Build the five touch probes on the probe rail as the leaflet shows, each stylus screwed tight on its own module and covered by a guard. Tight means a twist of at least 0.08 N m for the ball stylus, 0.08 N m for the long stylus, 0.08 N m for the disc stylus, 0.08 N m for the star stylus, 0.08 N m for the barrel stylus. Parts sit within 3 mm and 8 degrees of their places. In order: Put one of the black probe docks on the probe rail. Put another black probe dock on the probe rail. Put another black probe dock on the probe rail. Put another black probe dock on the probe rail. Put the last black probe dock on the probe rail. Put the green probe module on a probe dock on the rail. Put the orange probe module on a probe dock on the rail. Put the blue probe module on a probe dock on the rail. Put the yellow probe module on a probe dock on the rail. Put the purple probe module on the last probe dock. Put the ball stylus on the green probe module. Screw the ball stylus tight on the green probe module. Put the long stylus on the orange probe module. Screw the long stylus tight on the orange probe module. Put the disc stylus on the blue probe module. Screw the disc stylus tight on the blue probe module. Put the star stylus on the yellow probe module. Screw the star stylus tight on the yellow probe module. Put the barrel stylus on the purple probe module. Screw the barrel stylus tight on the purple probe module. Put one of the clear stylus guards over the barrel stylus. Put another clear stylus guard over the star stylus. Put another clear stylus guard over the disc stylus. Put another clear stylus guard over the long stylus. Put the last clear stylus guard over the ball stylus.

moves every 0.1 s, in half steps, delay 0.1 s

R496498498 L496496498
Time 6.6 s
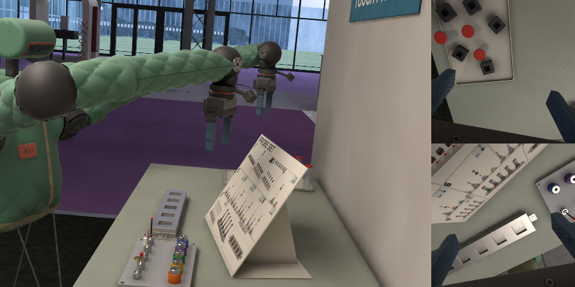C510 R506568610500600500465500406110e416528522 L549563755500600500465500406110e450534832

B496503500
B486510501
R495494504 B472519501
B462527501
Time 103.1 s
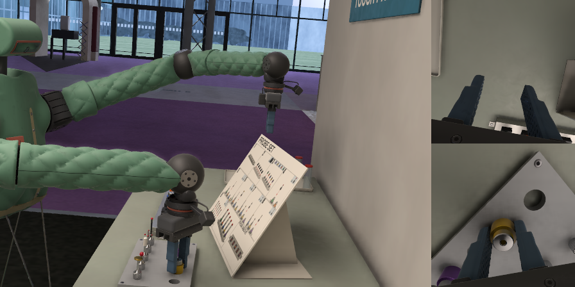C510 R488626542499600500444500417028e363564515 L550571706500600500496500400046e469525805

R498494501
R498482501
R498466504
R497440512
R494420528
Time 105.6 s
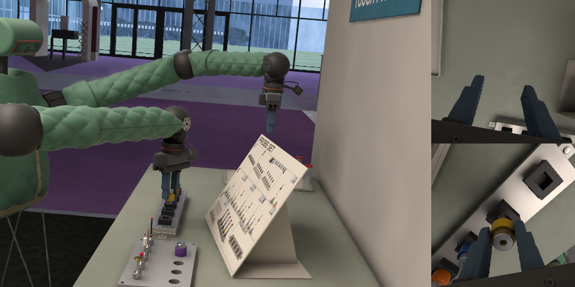C510 R476613634500600500444499417028e396551536 L550571706500600500496500400046e470524805

hold
R497498500
hold
hold
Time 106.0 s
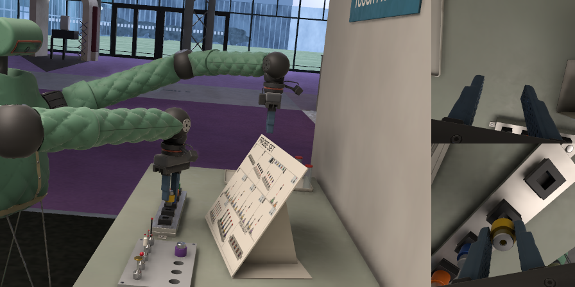C510 R476613635500600500444500417028e396552536 L550571707500600500496500400046e469524805

R496498498
R495498497
hold
hold
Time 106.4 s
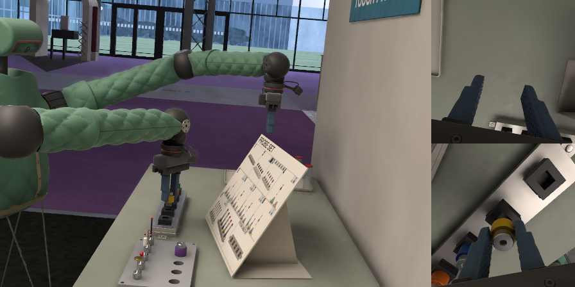C510 R475613634500600500444500417028e396552536 L550571706500600500496500400046e469524805

hold
R499504498
R499512498500498497500
R499518498
R496518498
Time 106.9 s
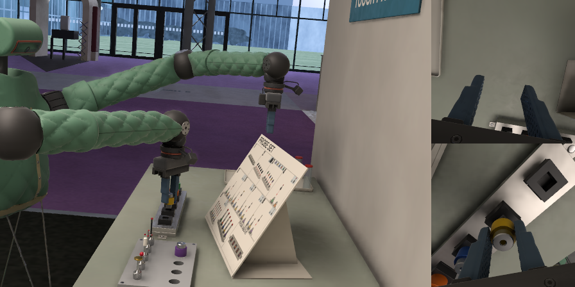C510 R475615634501600500445500417028e396553536 L550571706500600500496500400046e469524805

R496518498
R497514500e511512507
R499508498e508504507
Re507504505
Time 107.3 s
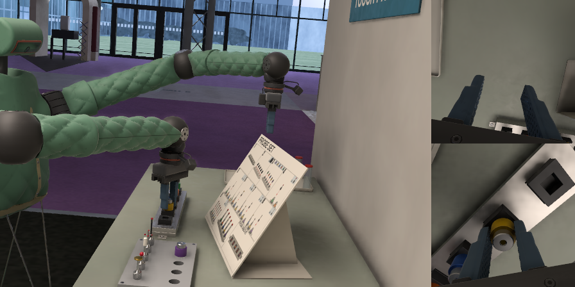C510 R475619634501600500445500417028e396555536 L550571706500600500496500400046e469524805

hold
hold
R497500500500500500513
hold
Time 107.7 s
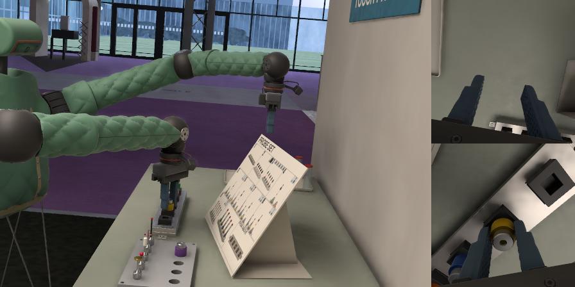C510 R475619634501600500445500417028e396554536 L550571706500600500496500400046e470525805

hold
hold
R497494500
R497482500
